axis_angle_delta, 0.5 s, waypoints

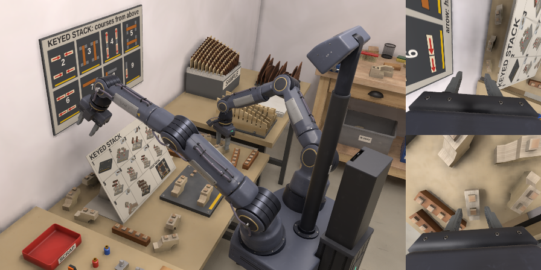R 587 -298 49, 0 0 -100, 98 -20 0, 52. L 737 354 341, 49 14 -86, -83 -24 -51, 52. Base. Camera -399 1062 1105, 54 -66 -52, -75 -66 6

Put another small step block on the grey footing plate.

right position: 0.0 0.0 -2.2
left position: 0.0 0.0 0.0
